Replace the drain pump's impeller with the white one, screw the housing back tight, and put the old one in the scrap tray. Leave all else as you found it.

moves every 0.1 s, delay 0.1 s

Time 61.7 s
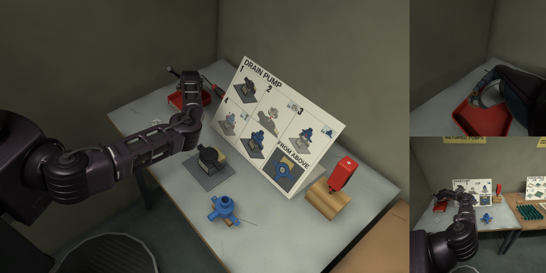C550 R475700485450581530552501585004t513526605i513549606m506537557r492535550l482534546e483657384

R499534499
R499527499
R499517499
R499507499
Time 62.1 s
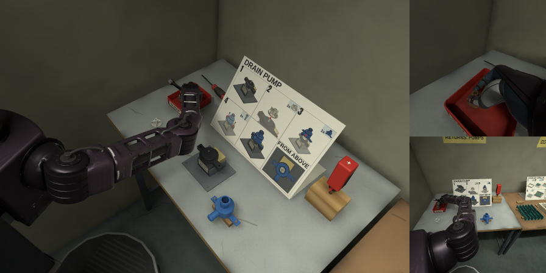C550 R475714484451582531554500584004t513526605i513549606m506537557r492535550l482534546e480663385

hold
hold
R499499500t501505499i501496499
R498498500t500502500i500499500
Rt500499500i500501500
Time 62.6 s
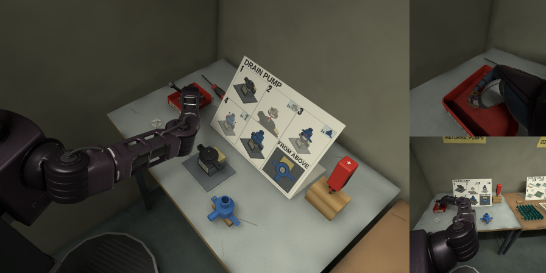C550 R475716484452582531554500584004t513526605i513549606m506537557r492535550l482534546e479664386

R498498500t500497500i500503500
R499498500t500495500i499505500
Rt500488499i499513499m500500502r500500502l500500501
Rt500492500i500511500r500500503l500499502
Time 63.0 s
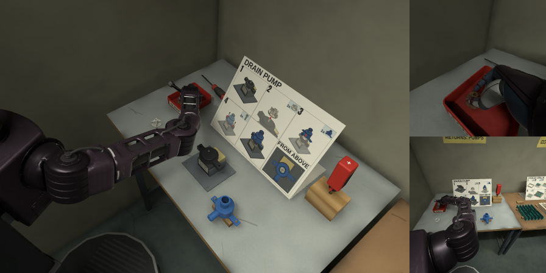C550 R475715484452582531554500584010t513522605i513554606m506537557r492535550l482534546e479664386

Rt500496500i500507500m500501503l501499502
Rm500500503l501499502
Rm500499503r500500502
Rl500500501
Rl500500501
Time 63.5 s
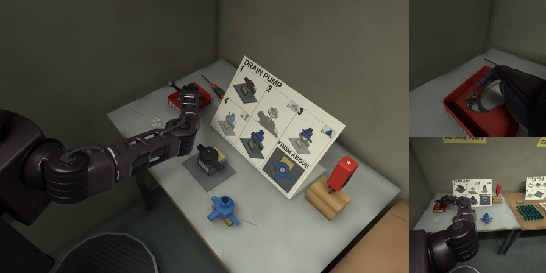C550 R475715484452582531554500584021t513516605i513563606m506536562r492535554l482532549e479664386

Rr500499501
R498499499
hold
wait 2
R499480499t500499500i500501500
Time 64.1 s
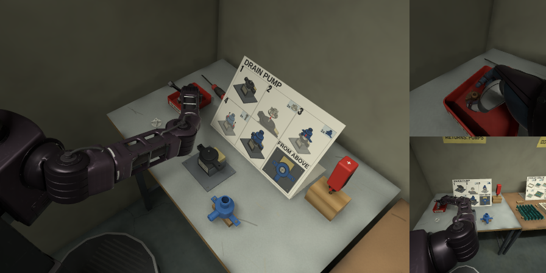C550 R475715484452582531554500584021t513516605i513563606m506536562r492534555l482532550e480664386

R498463498
R495459490501501501500
R489471480501502502500
R482489466502503504500
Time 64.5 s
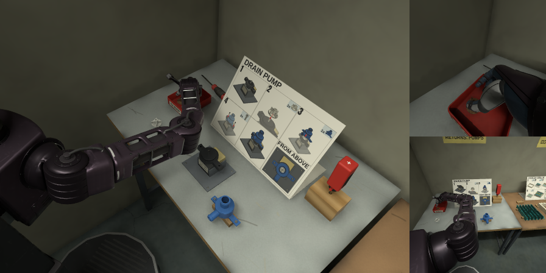C550 R474704483452582532554499584022t513515605i513564606m506536562r492534555l482532550e484658383

R474502456503503506500
R471509449504504506500e519515455
R471509448504504506500
R472509449504504506500
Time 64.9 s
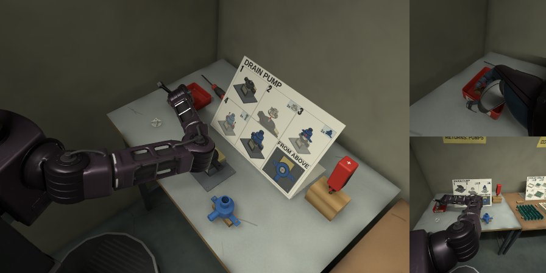C550 R466703467449577538559499581022t513515605i513564606m506536562r492534555l482532550e493660367

R474509454504503506500
R483506469503502504500
R492503485
R497502496500500501500
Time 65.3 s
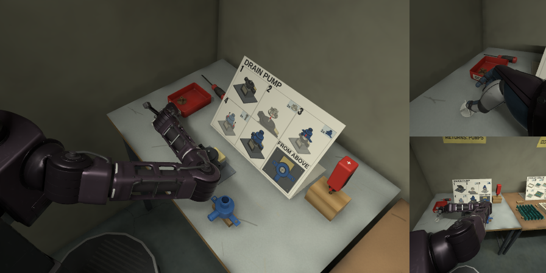C550 R456705450446571545563499578022t513515605i513564606m506536562r492534555l482532550e495668352

hold
hold
hold
hold
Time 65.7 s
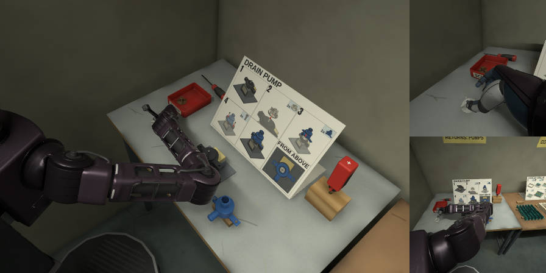C550 R456706449445570545563500578022t513515605i513564606m506536562r492534555l482532550e495668351

R493514505499501500500
R488527510
R488529509
R492520506
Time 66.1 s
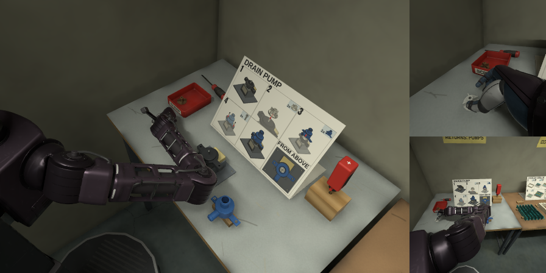C550 R453713451445571545563500577022t513515605i513564606m506536562r492534555l482532550e492672353

R494511503
R496505501
R497502501
hold
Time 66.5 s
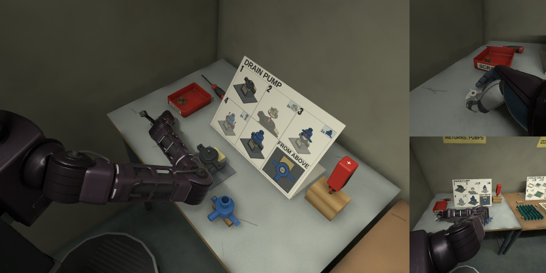C550 R451717453445571545564500577022t513515605i513564606m506536562r492534555l482532550e490677355

R498500500
hold
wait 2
Rt500506500i500494500
hold
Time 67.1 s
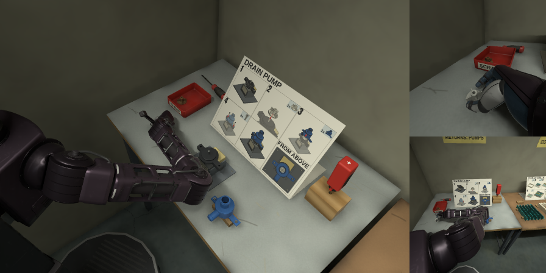C550 R451717453445571545564500577022t513515605i513564606m506536562r492534555l482532550e489677355

Rt500506500i500493500
Rt500505500i500493500
Rt500505500i500493500
Rt500505500i501493500
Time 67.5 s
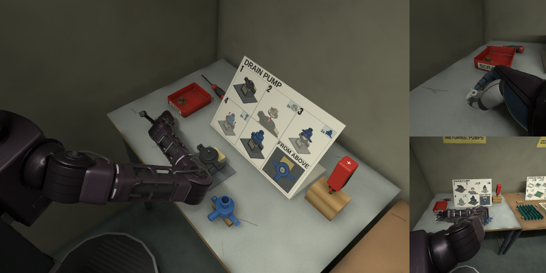C550 R451717453445571545564500577010t513523605i513555606m506536562r492534555l482532550e489677355

Rt500505500i501493500
Rt500505500i501493500
Rt500504499i501495498
Rt500508497i501491496m500500498r500500498l500501499
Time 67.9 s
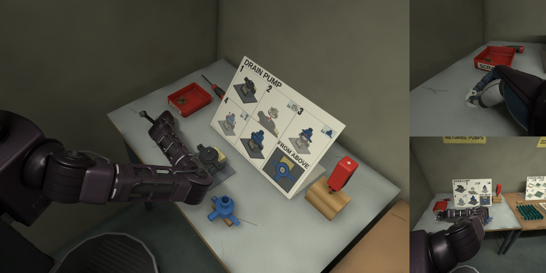C550 R451717453445571545564500577004t513526605i513550607m506536562r492534555l482532550e489677355

Rt500509497m500500497l501500498
Rt501511497i501490497r500500497l501500498
Rm500500497l500500498
Rr500500498l500500498
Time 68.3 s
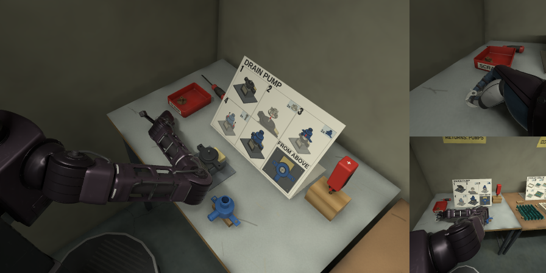C550 R451717453445571545564500577003t513526605i513549606m506536559r492534553l483533548e489677355

hold
R499498500m500500497r500500498l500500498
R499492500
R498484501e505489503
R493473505m500501499r500501499l500501499
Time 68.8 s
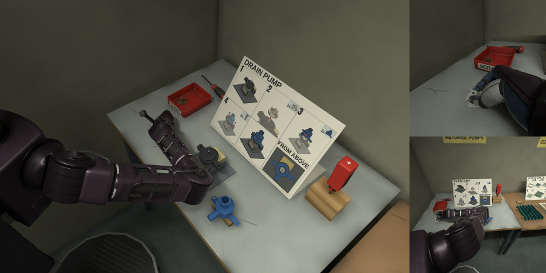C550 R451716453445571545564500577003t513526605i513549606m506536556r492533550l482533545e490676355

R487464511
R481458515500499500500
R479454517500498500500m500500499r499501499l500501499
R478453518e497479529
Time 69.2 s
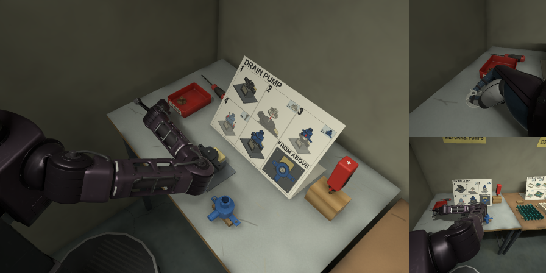C550 R447703457445571545563500577004t513527605i513549606m506537555r492534549l482534544e491671361

R478452520500498500500e495476532
R479452520
R481457519
R487471512500499500500
